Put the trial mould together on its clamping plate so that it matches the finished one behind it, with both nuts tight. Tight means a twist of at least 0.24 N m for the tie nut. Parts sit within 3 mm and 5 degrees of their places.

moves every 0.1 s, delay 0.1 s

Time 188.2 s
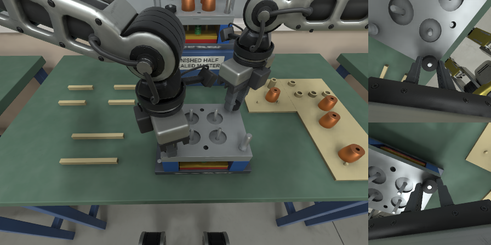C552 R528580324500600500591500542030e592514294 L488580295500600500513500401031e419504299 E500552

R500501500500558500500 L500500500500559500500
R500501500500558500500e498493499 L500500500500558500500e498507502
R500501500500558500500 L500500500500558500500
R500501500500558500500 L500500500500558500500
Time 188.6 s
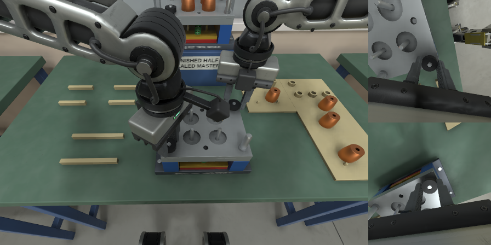C552 R528580324500600500590500457030e591511293 L488580295500600500431500427031e418508300 E500552

R500501500500558500500 L500500500500558500500
R500501500500558500500e497493499 L500500500500558500500e499507502
R500501500500558500500 L500500500500558500500
R500501500500545500500 L500500500500545500500
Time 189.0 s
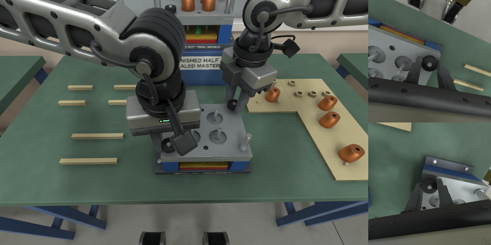C552 R528580324500600500524500403030e591509293 L488580295500600500400500506031e418511301 E500552

R500501500500522500500 L500500500500522500500
R500501500500506500500
hold
hold
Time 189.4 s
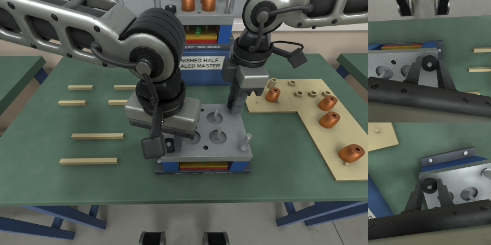C552 R528580324500600500504500400030e590508293 L488580295500600500403500525031e417512301 E500552

R500501500500499500513 L500500500500500500512
hold
hold
hold
